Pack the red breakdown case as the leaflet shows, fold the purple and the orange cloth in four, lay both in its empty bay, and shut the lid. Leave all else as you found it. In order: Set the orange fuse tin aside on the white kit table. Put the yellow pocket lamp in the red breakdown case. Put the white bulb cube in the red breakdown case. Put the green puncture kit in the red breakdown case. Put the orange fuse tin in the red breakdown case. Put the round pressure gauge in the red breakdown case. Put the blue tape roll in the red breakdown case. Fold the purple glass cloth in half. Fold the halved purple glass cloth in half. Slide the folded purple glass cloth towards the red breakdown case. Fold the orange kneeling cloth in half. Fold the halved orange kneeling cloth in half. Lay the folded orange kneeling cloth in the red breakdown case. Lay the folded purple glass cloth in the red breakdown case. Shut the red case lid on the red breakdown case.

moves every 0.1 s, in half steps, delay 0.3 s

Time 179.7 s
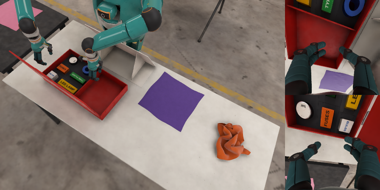C562 R376723426500600500468500405061t500460646i512538646m488538647e359648497 L453723399501600500532500595034t500526645i512475646m488475647e519634411

B496516497
B496517497
B495519496
B495521496
B494522496
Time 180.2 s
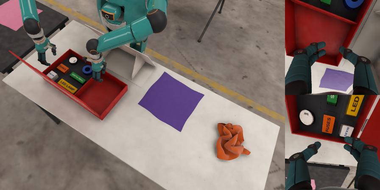C562 R382723425500600500468500405061t500460646i512538646m488538647e365648496 L459723397501600500533500594034t500526645i512475646m488475647e525634409

B494523496
B493525495
B493527495
B493528494
B493529494
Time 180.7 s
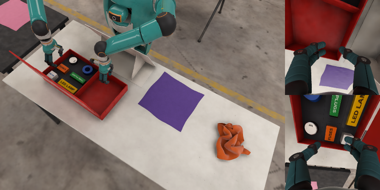C562 R392723423500600500466500406061t500460646i512538646m488538647e376648494 L468723394501600500534500594034t500526645i512475646m488475647e535634405

B492531494
B492532494
B492533494
B492534494
B491535493
